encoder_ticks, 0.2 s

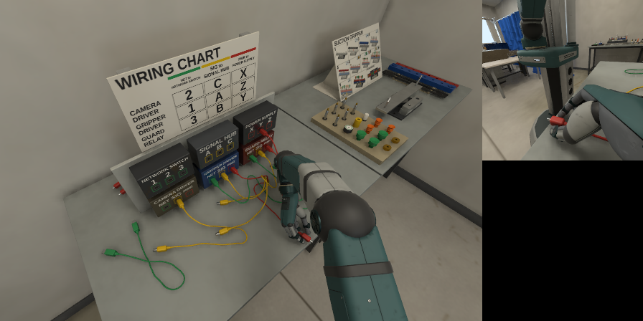R joints -58 65 64 107 -121, 322 345 14, 18 -69 -70, -97 -25 0, 9, tips 16 30 124, 16 65 126, 6 43 74. Torso joints 598. Base. Head 53 49. Camera -13 235 698, 40 52 -75, 79 -61 0
1392,2784,2778,3265,675,9,16,30,124,16,65,126,6,43,74,598,0,0,2048,2647,2602

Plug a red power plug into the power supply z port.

1392,2784,2778,3265,675,3,15,34,124,16,59,126,7,44,73,598,0,0,2048,2646,2601
